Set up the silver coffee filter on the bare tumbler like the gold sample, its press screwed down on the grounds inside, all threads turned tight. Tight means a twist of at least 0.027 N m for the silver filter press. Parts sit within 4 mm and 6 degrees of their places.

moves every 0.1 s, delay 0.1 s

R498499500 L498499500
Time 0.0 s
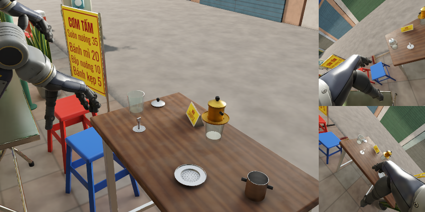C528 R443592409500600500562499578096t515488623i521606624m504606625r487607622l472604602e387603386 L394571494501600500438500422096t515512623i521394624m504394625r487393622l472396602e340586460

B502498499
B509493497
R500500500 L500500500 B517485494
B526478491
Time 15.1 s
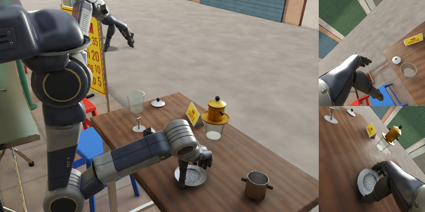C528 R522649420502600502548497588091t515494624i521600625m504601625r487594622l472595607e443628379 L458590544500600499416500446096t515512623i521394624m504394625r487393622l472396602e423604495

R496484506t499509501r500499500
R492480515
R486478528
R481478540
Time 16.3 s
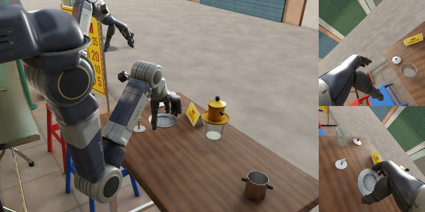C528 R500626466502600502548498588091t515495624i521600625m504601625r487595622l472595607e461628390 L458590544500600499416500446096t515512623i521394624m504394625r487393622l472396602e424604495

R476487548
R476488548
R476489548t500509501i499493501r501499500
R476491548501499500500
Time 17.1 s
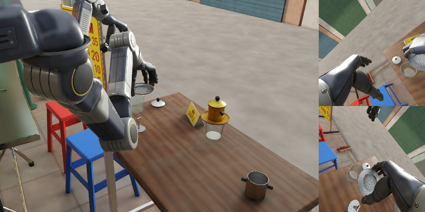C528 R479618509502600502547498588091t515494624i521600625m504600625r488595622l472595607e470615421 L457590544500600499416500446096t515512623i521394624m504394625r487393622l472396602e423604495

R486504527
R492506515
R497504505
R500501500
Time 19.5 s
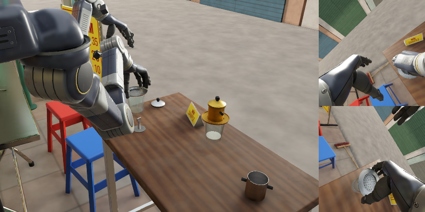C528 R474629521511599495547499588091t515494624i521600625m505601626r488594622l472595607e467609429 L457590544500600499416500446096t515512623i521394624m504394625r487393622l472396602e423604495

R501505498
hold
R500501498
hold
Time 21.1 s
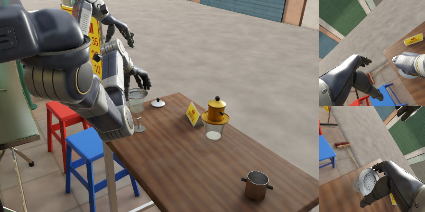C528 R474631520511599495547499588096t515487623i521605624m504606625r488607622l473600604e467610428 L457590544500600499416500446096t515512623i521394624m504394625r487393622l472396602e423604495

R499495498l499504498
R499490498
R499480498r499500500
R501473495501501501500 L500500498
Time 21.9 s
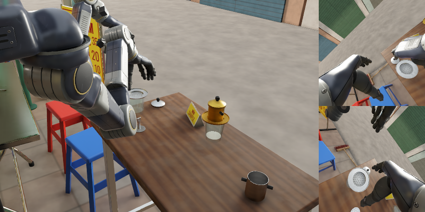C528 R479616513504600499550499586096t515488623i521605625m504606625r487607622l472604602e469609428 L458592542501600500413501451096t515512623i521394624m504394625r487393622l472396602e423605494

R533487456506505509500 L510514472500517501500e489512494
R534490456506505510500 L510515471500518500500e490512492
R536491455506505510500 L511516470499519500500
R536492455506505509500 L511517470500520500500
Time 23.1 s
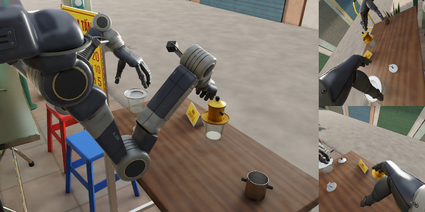C528 R524606456467589533569499573096t515488623i521605625m504606625r487607622l472604602e478620403 L473614504500600500406500533096t515512623i521394624m504394625r487393622l472396602e414618479

R535501454507505508500 L509521472499519500500
R533503454508505508500 L508522474499519499500
R533504454508505507500 L508521477500518499500
R534505455508505507500 L506520481500515500500
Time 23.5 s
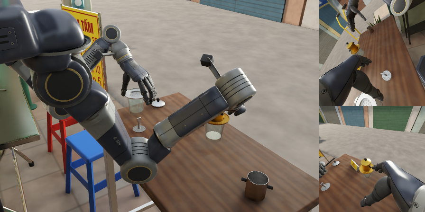C528 R539606436460579545574499567096t515488623i521605625m504606625r487607622l472604602e485619398 L478624492500600499419501559096t515512623i521394624m504394625r487393622l472396602e411620476

R534507456508505507500 L503516488500511500500
R533509457508505507500 L501511494500507499500
R532512457508505507500 L499505498
R531516457508505507500 L499501500500501500500
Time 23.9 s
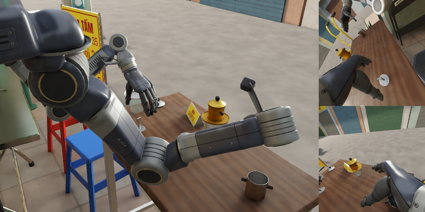C528 R554610418455568558579499562096t515488623i521605625m504606625r487607622l472604602e494614392 L480630488500600499429501570096t515512623i521394624m504394625r487393622l472396602e410621475

R529521460509506506500
R526526464509506505500
R521532471508505505500 L498500500
R515534478507504505500
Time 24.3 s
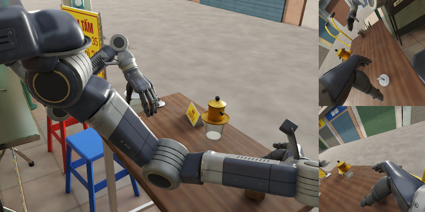C528 R567620401454554570583499555096t515488623i521605625m504606625r487607622l472604602e502609383 L480630488500600499429500570096t515512623i521394624m504394625r487393622l472396602e410621475

R508528487505503503500
R504518494502502502500
R501508498
R499502500500501500500
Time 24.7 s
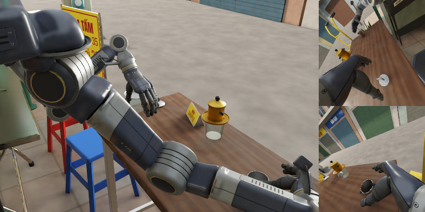C528 R571630396454547575585500552096t515488623i521605625m504606625r487607622l472604602e505606376 L480630488500600499429500570096t515512623i521394624m504394625r487393622l472396602e410621475

R498499500
hold
hold
hold
R498499501
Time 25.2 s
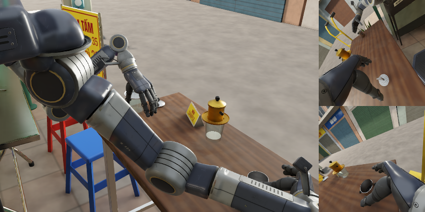C528 R571630396455547576586500552096t515488623i521605625m504606625r487607622l472604602e505606376 L480630488500600499429500570096t515512623i521394624m504394625r487393622l472396602e410621475

R497499502 L498499501
hold
hold
hold
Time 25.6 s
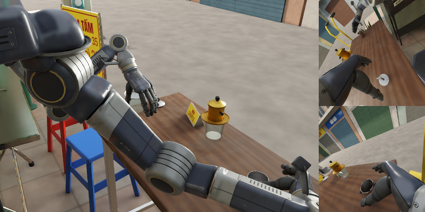C528 R571630396455547576586500552096t515488623i521605625m504606625r487607622l472604602e504606376 L480630488500600499429500570096t515512623i521394624m504394625r487393622l472396602e410621475

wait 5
Li499500500m500513500r500505501
Li496500500m500539491r500528499l501515506
Li495500500m501557468r501560478l505546502
Li495500500m502547453r502559452l507564478
Lm502524459r504536447l506548454
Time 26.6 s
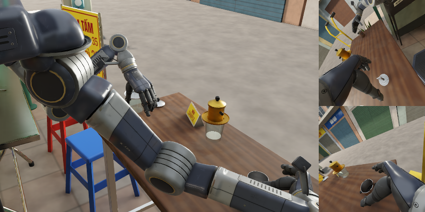C528 R571630396455547576586500552096t515488623i521605625m504606625r487607622l472604602e504606376 L480630488500600499429500570083t515512623i518394624m504433616r486424620l473414609e410621475

Ll503521458
Ll500500478
Lr500499497l500499493
Ll500499497
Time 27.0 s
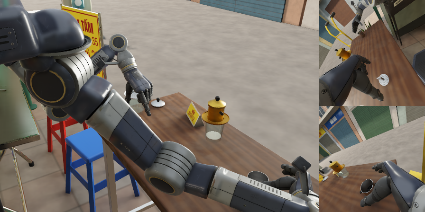C528 R571630396455547576586500552096t515488623i521605625m504606625r487607622l472604602e504606376 L480630488500600499429500570072t515512623i515395624m506457575r490460567l478462563e410621475

Ll501500498
hold
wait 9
L499503500500501500500t500493502i500513502
L499507500500503500500t500488502i500517502
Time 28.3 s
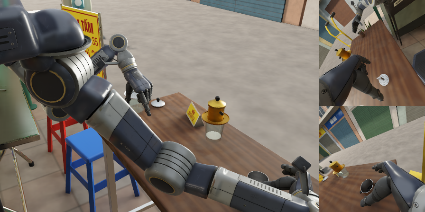C528 R571630396455547576586500552096t515488623i521605625m504606625r487607622l472604602e504606376 L480630488500600499429500570071t515512623i515395624m506457575r490459566l479461560e410621475

L499513501500506500500t500489501i500516501
L499518502500507500500t500489500i500511500
L498518502500505500500t500491500i500511500
L498514501500503499500t500490500i500511500
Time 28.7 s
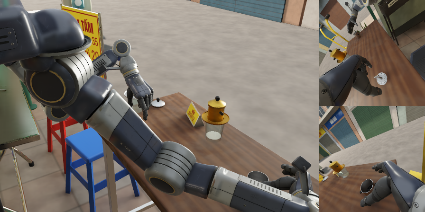C528 R571630396455547576586500552096t515488623i521605625m504606625r487607622l472604602e504606376 L480636488499600499435500576047t515498625i515415626m506457575r490459566l479461560e409621475

L499511500t500489500i500512500
L499508500t500491500i500512500
L498505500t500491500i500511500
Lt500491500i500506500
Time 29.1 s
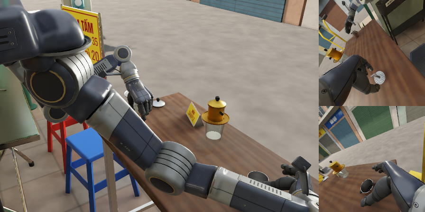C528 R571630396455547576586500552096t515488623i521605625m504606625r487607622l472604602e504606376 L480641489500600499436501577028t515486625i515429626m506457575r490459566l479461560e408622474

L499499500500500500500t500490500i500504500
Lt500496500i500506500
Lt500495500
Lt500494500i501507500
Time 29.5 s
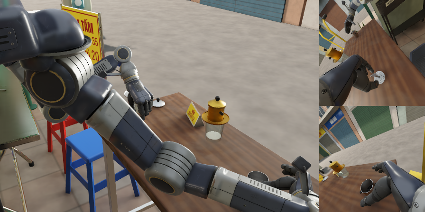C528 R571630396455547576586500552096t515488623i521605625m504606625r487607622l472604602e504606376 L480641489500600499436500577016t515477625i515436626m506457575r490459566l479461560e408622474

Li501507500
Lt500493500i501507500
Lt500494499i501507499
Lt500493499i501506499
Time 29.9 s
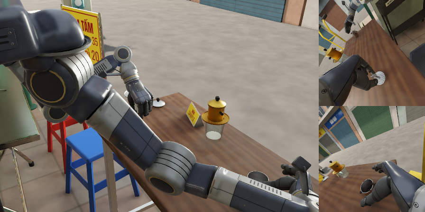C528 R571630396455547576586500552096t515488623i521605625m504606625r487607622l472604602e504606376 L480641488500600499436500577005t515470625i516444626m506457575r490459566l479461560e408622474

Lt499494500
Li500502500
Lt500499499
Lt501494497i501507497m500500498r500500498l500500498
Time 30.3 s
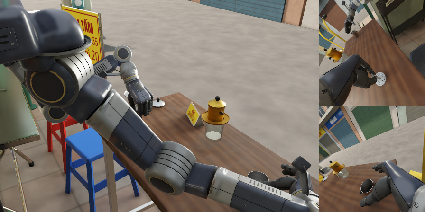C528 R571630396455547576586500552096t515488623i521605625m504606625r487607622l472604602e504606376 L480641489500600499436500577000t515465625i517448626m506457575r490459566l479461560e408622474

Lt501489496i502512495m500500497r500500497
Lt501487495i502513494m500500497l501500497
Lt501487496i502512495m500500497r500500497l501499497
Lt502487496m500500497r500500497
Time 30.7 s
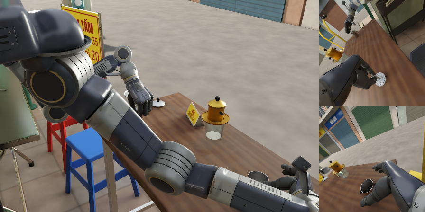C528 R571630396455547576586500552096t515488623i521605625m504606625r487607622l472604602e504606376 L480641489500600499436500577000t515464624i517450625m506457572r490460564l479461557e408622474

Lm500500497l501500498
Lm500500497r500500497l500500498
hold
Lm500500497r500499497l500500498
hold
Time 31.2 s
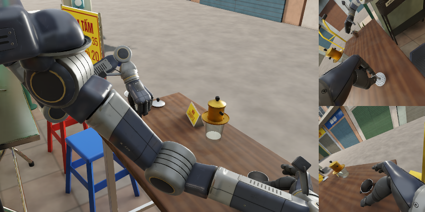C528 R571630396455547576586500552096t515488623i521605625m504606625r487607622l472604602e504606376 L480641489500600499436500577000t515464624i517450625m506456567r490460559l479460554e408622474

Lm500500497r500499498l500499498
hold
Lm500499498r499499498
hold
Rr500497500 Lm500499499l500499499
Ri501501499r500475500l501490505
Ri502501499m501500500r501444483l504460505
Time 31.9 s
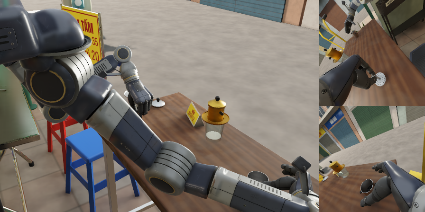C528 R571630396455547576586500552096t515488623i521605625m504606625r487607622l472604602e504606376 L480641489500600499436500577000t515464624i517450625m506456563r490458556l478459552e408622474

Rm502500500r502440458l507438484
Ri502503499r503460450l506447457
Rr502487464l503474456
Rl500497473
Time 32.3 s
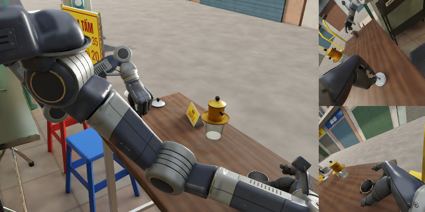C528 R571630396455547576586500552096t515488623i523602626m506606625r489541585l478542589e504606376 L480641489500600499436500577000t515464624i517450625m506455563r490458556l478458551e408622474

Rl501501490
Rr500500496
hold
Rl500500499
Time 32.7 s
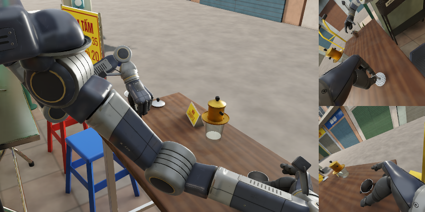C528 R571630396455547576586500552096t515488623i523603625m506606625r490540569l479539561e504606376 L480641489500600499436500577000t515464624i517450625m506455563r490458556l478458551e408622474

hold
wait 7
R497504502t500510501i500496500m500494500 Lt503488496r500499500
R495510505i500491500m500488500
R493518509t500509501m500494500
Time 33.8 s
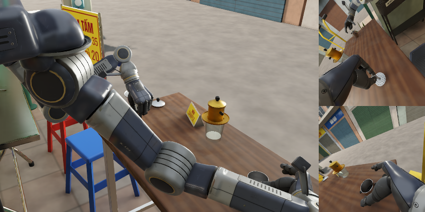C528 R571631397455547576586500552096t515490623i523602625m506605625r490540567l479539560e504607376 L480641489500600499436500577000t515464624i517450625m506455563r490458556l478458551e408622474

R493522511t500508502i500500499m500498501r500501499l500500499
R493520510t500502500i500502499m500497500l500501500
R494515507i500499500
R494511506m500497500
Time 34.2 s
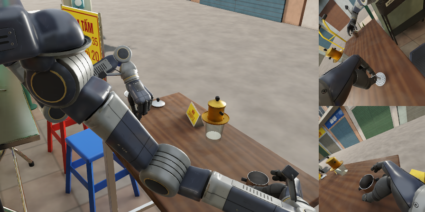C528 R568640401454547576586500552082t515501625i523597625m506598626r490540566l479539559e501610378 L480641489500600499436500577000t515464624i517450625m506455563r490457556l478458551e408622474

R495509505
R497505503t500499500l500499500
hold
hold
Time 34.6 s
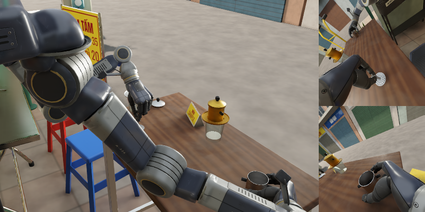C528 R567644403455547576586500552080t515500624i523594625m506595625r490541566l478540560e500611379 L480641489500600499436500577000t515464624i517450625m506455563r490457556l478458551e408622474

Rt500506500i500496500m500496500
Ri500495500m500495500
Rt500506500m500495500
Rt500506500i500495500m500495500
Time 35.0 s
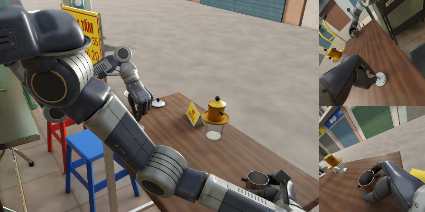C528 R567644403455547576586500552073t515503624i523591625m506592625r490541566l478539560e500611379 L480641489500600499436500577000t515464624i517450625m506455563r490457556l478458551e408622474

Rt500506500i500495500m500495500
Rt500506500i500495500m500495500
Rt500505500i500495500m500495500
Rt500504500i500495500m500495500
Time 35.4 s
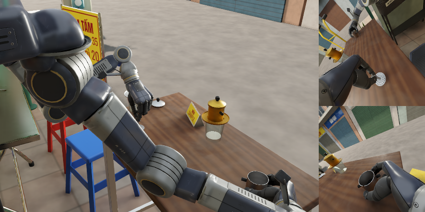C528 R567644403455547576586500552060t515511624i523585625m506585626r490541566l478539560e500611379 L480641489500600499436500577000t515464624i517450625m506455563r490457556l478458551e408622474

Rt500504500i500495500m500495500
Rt500504500i500495500m500495500
Rt500499500i500499500m500495500
Rt500504500i500498500m500498499
Rt500514498i500495499m500495498r500500498l501501498
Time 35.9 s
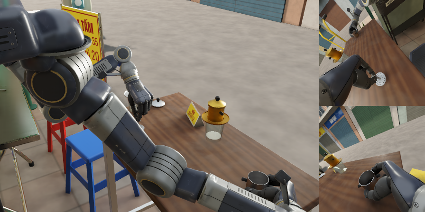C528 R567644403455547576586500552052t515513624i523580626m506580626r490541566l478539560e500611379 L480641489500600499436500577000t515464624i517450625m506455563r490457556l478458551e408622474

Rt501524497i499490499m500492498r500500497
Rt501524496i499489499m500490498l501501497
Rt502524496i499487499m500488498r500500497
Ri499486498m500487497r500500497l501500498
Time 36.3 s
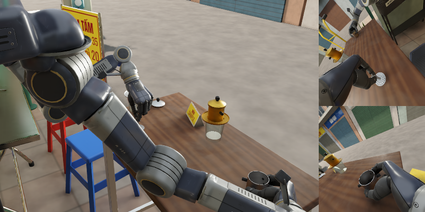C528 R567644403455547576586500552049t515516624i523580626m506580625r490541563l479540557e500611379 L480641489500600499436500577000t515464624i517450625m506455563r490457556l478458551e408622474

Rl500500498
Ri499487498r500500497l500500498
R499498500
R498493500m499488497r500501497l500501498 L499495499
R498488500 L499490499
R497482502500499499500 L497485500
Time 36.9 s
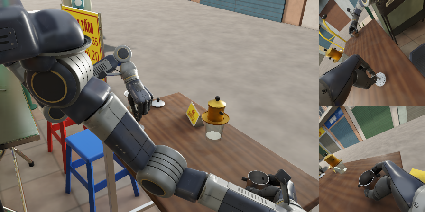C528 R567643403455547576586500552049t515515624i523579626m507579625r490541559l479540554e499611379 L480641488500600499436500577000t515464624i517450625m506455563r490457556l478458551e408622474

R496476504500497499500r499501498l500501498 L494481500
R492467508500495500500 L485475500
R489459512500493500500 L475472500
R484457519500492500500 L470474500e488501512
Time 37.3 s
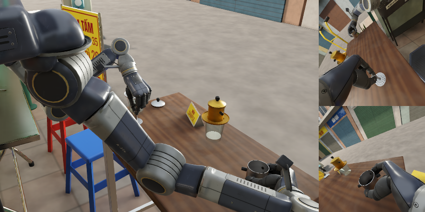C528 R565633404452548574584499555049t515515624i523579626m506579625r490542557l478542552e499611382 L477632488500600499436500577000t515464624i517450625m506455563r490457556l478458551e409621475

R480459526500492500500 L470478499e477501526
R476465532501492500500e492505513 L476486499e478500525
R472471535501492501500e488510505 L484493499e485500515
R471477538501492501500e485511500 L492497498e493499507
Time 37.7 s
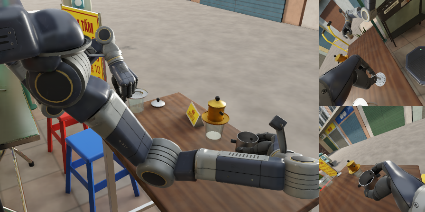C528 R557616415444548567577499564049t515515624i523579626m506579625r490542556l478542551e498612388 L466623488500600500436500577000t515464624i517450625m506455563r490457556l478458551e401622483

R470481540501492500500e485511497
R470483541501492500500e487508500
R470484541500492500500e490505507
R469488541500492500500e491504512
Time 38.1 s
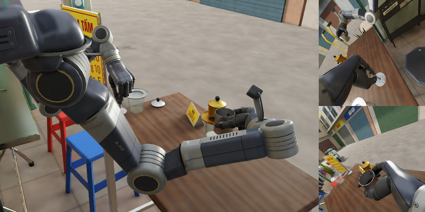C528 R546608430437548561569499572049t515515624i523579626m506579625r490542556l478542551e491617388 L464622487500600499436500577000t515464624i517450625m506455563r490457556l478458551e399622484

R467492542501492501500e489505513
R467493542501492501500
R466494542500492500500
R467495542500492500500
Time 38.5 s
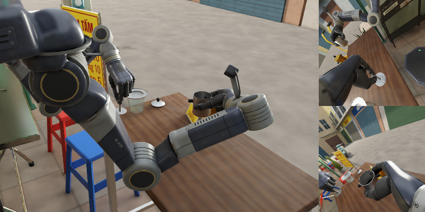C528 R530603450429547552558500581049t515515624i523579626m506579625r490542556l478542551e487619393 L464622488500600499436500577000t515464624i517450625m506455563r490457556l478458551e399622484

R467496542501492500500 L499499500
R467498542501492500500
R466500542500493500500
R466501542500493500500
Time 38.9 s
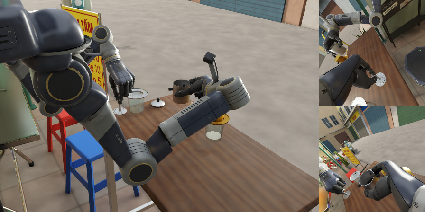C528 R516602468423547542548499588049t515515624i523579626m506579625r490542556l478542551e483619398 L464622488500600499436500577000t515464624i517450625m506455563r490457556l478458551e400622485

R466502542500492500500
R467504542500492500500
R467506542501493500500
R466507541501493500500
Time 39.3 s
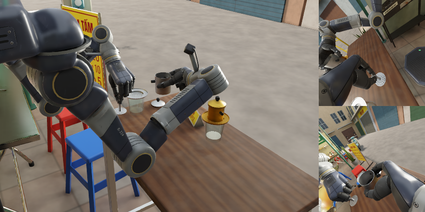C528 R501603487418547532537500593049t515515624i523579626m506579625r490542556l478542551e481618404 L464622488500600499436500577000t515464624i517450625m506455563r490457556l478458551e400622485

R466507540500493499500
R468508541500493499500
R469510542500493500500
R471511538500493500500
